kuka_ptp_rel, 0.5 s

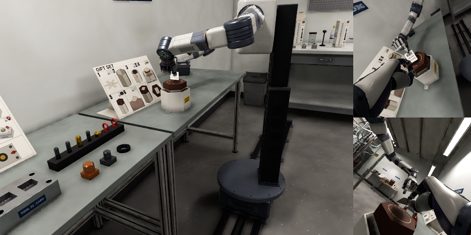R joints 54 15 -77 72 -18 51 73, 464 166 1028, -21 84 -50, -12 49 87, 0, tips 15 38 124, 17 49 125, 6 45 64, -10 42 58, -21 41 52. L joints 46 83 -59 106 -54 56 109, 437 324 1019, 4 -16 -99, -25 95 -17, 0, tips 33 -78 94, 29 -109 121, 5 -40 64, -10 -38 59, -22 -37 55. Torso joints 786. Base. Camera 114 1513 1327, 23 -89 -39, -97 -23 -5

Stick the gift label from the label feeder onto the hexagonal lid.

R: PTP_REL {A1 0.62, A2 -0.63, A3 -0.43, A4 -0.92, A5 -0.08, A6 0.41, A7 0.70}
L: PTP_REL {A1 -0.01, A2 -0.18, A3 -0.05, A4 0.08, A5 -0.17, A6 -0.16, A7 0.20}
